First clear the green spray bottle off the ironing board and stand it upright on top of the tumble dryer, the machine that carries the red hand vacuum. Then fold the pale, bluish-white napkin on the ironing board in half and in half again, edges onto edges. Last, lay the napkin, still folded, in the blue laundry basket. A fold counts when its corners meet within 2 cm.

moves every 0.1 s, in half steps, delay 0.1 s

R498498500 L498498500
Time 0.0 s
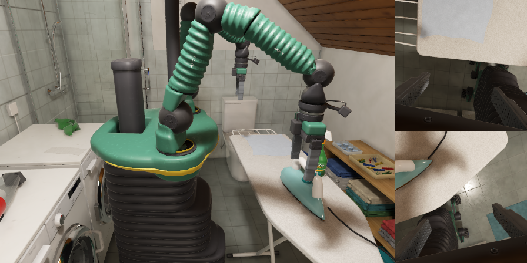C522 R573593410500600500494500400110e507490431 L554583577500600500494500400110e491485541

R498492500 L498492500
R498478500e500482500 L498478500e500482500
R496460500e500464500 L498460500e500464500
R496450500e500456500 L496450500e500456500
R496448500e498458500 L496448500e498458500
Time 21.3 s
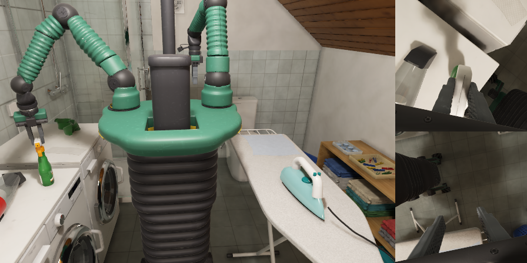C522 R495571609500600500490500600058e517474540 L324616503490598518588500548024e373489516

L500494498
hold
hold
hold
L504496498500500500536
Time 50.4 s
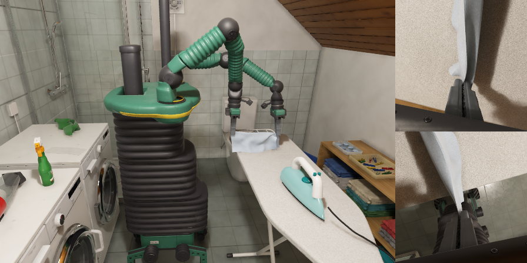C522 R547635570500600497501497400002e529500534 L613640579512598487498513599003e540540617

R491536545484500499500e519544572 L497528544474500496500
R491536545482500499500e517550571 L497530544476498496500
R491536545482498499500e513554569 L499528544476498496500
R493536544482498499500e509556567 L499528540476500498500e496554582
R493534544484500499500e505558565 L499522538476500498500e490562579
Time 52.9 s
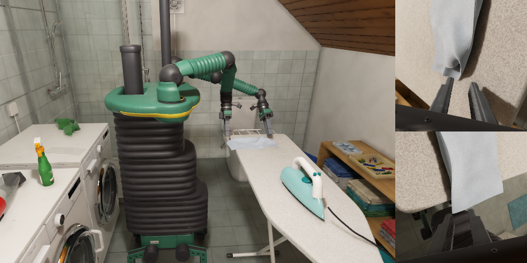C522 R545651605502592461501461408026e533535574 L612651610516581444498557582029e529571668

R499444492500500500520e499462484 L497444492526502502520
R499438486e499458480 L497442488526500502500
R499438484500500500514e500460478 L499444488526500502509
R499448484e497466482 L499454492522500502500
R497462488 L496468494514500501500
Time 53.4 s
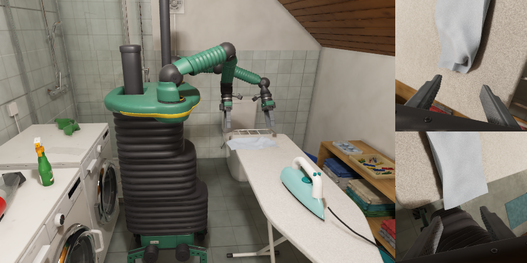C522 R545637603503592461501461408071e532524570 L612637609515591462498539592070e533554667

R498478494 L498484498
L498492498502500500500
hold
hold
hold
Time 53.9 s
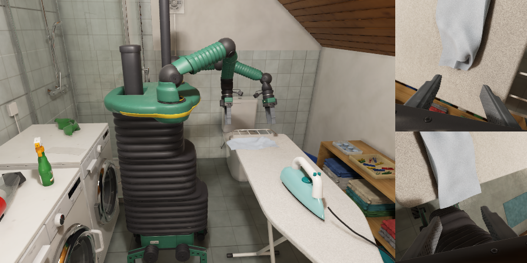C522 R545632602503592461501461408071e532520568 L612633608515594468498532595070e534550665

hold
L496496496
R496498496
hold
R498496496
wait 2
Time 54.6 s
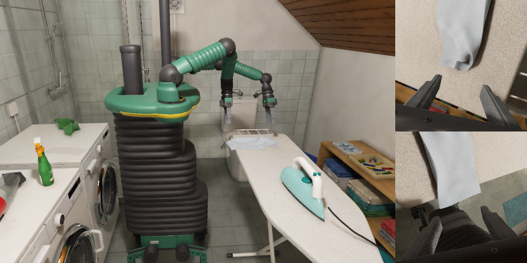C522 R545632602503592461501461408071e532520568 L612633608515594468498533595070e534550665

R503496492502494502500 L496498494502494502497
R509496487502486504500 L495502490502486504492
R516496479504480504500 L493504487502476506500
R520496475506476504503 L491506485504470506494
R520494473506472506500 L491506483504466506500
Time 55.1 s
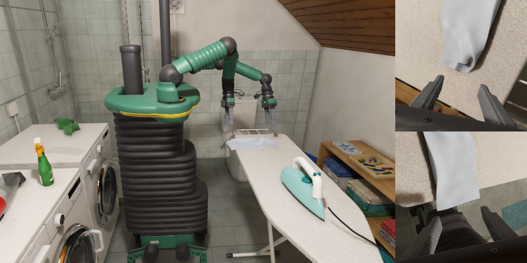C522 R548632599505593463513463408071e533519565 L611634606515595471484531594056e535548663

R522494472506470506500 L491506483503466508494e509500481
R522494470506468506500 L493506483503464508500
R522494472506468506500e511492459 L491508483503464508494
R522494472506468506500e511494457 L491508483503464508500
R524494470506470506504 L489508481503466508494
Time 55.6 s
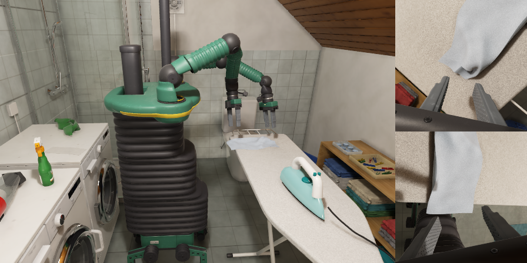C522 R554631591508595470541469414074e535515555 L609637602516596479452526584044e536546659

R524494472506470506500 L491506485503464508500
R522494470506468506500 L491506485503464508494
R522494470506468506500 L489506483503464508500
R522494472506470506500 L489506483503464508494
R522494472506470506500 L489508483503466508500
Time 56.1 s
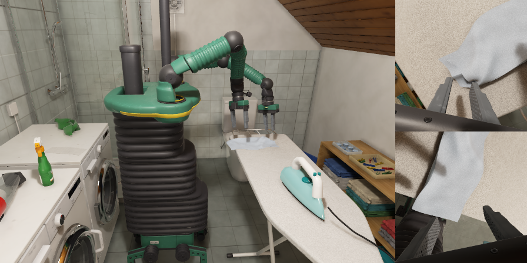C522 R561630584510597478566477429078e536512544 L607640598514598487425519563026e539544651

R522494472506468506504 L489508483503466508494
R520494471506468506500e506506450 L489506485503464508500
R520496471506470506500 L489506483503464508494
R522496472506470506500 L489508483503466508500
R522494472506468506500 L489508483503466508495
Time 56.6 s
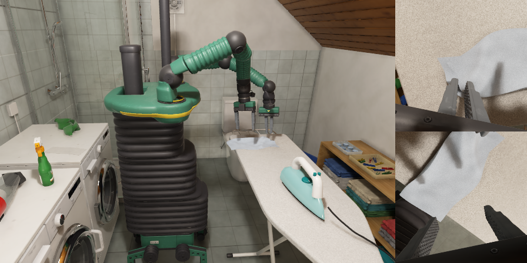C522 R567630576509599486585485450082e537512532 L605643594509599494407511535014e540545643

R520494471506468506500 L489506485503464508500e505520466
R520494473506470506504 L489506485503464508500
R520494473508470507500 L489506485503466508500
R522494474508468507504 L489508487504470506493
R520494473506470506500 L491516489502476506500
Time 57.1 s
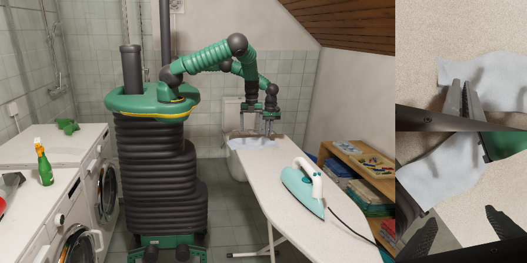C522 R573629569505600494597493477087e537514520 L603645590502600499400502504000e541548634

R518494473506470506500 L492526493502484504500
R518494475504472504500e501524466 L494536498
R516494479504476504500 L496538500500498500500
R511496485504482504500 L498536500
R507496490502488502500 L498530502
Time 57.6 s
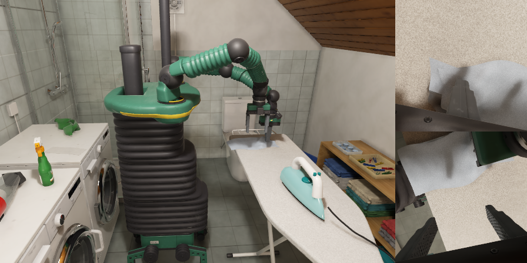C522 R579628562501600499600499502087e536519510 L602654588499600500400499493000e541555628

R502496496500494500500 L496518502
R498496500500498500500
L498496502
hold
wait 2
R500498504 L496496504
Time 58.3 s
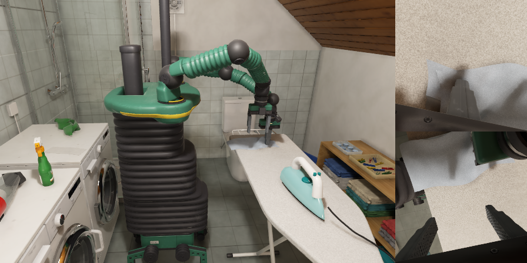C522 R579628561500600500600500506087e536520509 L602658588500600500400500494000e541559626

R500496506 L496496506
R498496504
hold
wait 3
L498498502
L498500502
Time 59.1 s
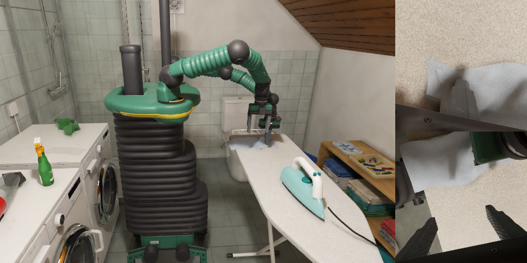C522 R580628562500600500600500506087e536520509 L602658589500600500400500494000e541558627

hold
L496500502
hold
L498500502
hold
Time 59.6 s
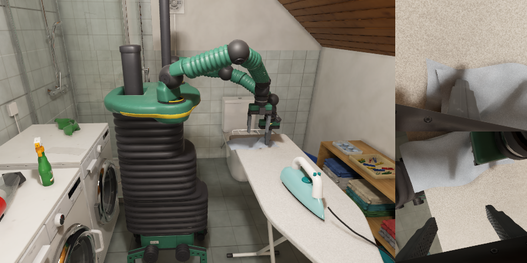C522 R580628562500600500600500506087e536520509 L602659589500600500400500494000e541559627

L502498496
R498498502 L507500488
L509500485
L509498487
L511500485
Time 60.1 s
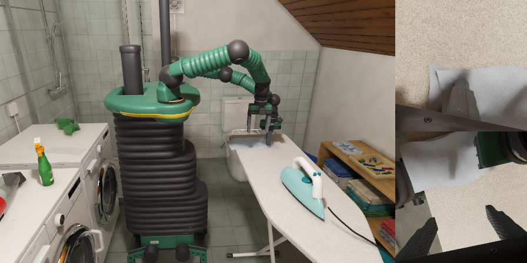C522 R579628562500600500600500506087e536520509 L604659587499600500400499494000e539563620

L511500485
L505500490
hold
hold
hold
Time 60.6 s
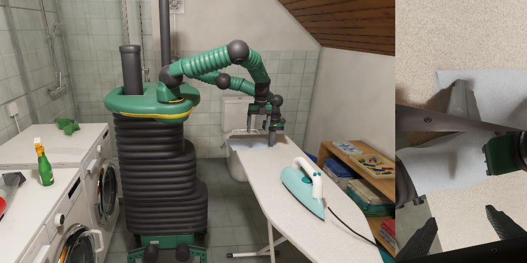C522 R579628562500600500600500506087e536520509 L606659584500600500400500494000e536569610

Le495508490
L496494502e502498504
L496478500e515470535
L498458502
L493438518
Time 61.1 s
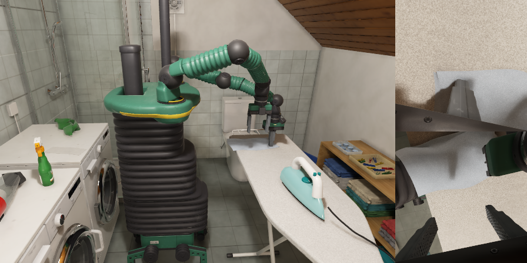C522 R579628562500600500600500506087e536520509 L607657583500600500400500494000e537566612

L483424535
L473424562
L466434582498500500500
L466444584
L468450576
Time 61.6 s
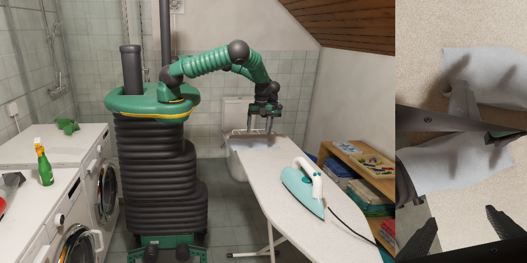C522 R579628562500600500600500506087e536520509 L603641595501600500400501494000e541544637

L476460558
L483472541
L490484521
Le500508506
hold
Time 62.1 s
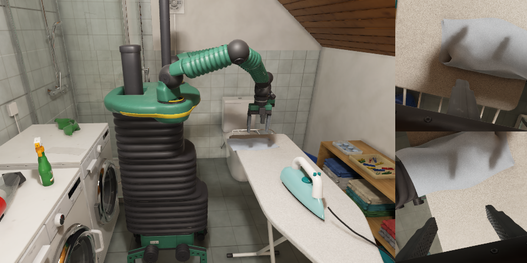C522 R579628562500600500600500506087e536520509 L598632609501600499400501494000e537533651

hold
L503512490
L509530481
L516546471
L519554465
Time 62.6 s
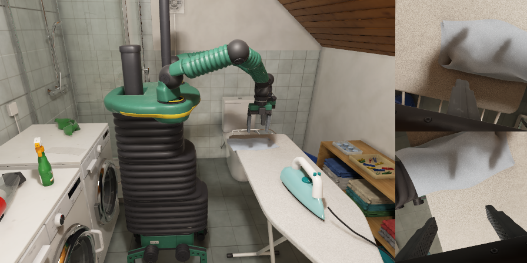C522 R579627562500600500600500506087e536520509 L599636607500600499400500494000e539537648

L514550471
L509542483
L505534490
L500530496
L498530500
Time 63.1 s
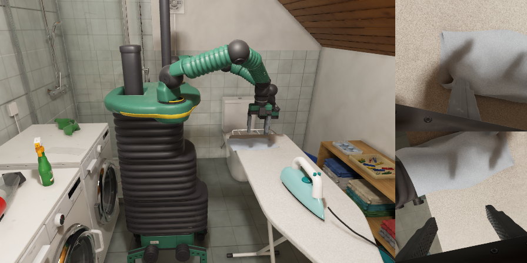C522 R580628562500600500600500506087e536520509 L603649600500600500400500494000e541549638

L498528502
L498528500
L498524500
L496514500
hold
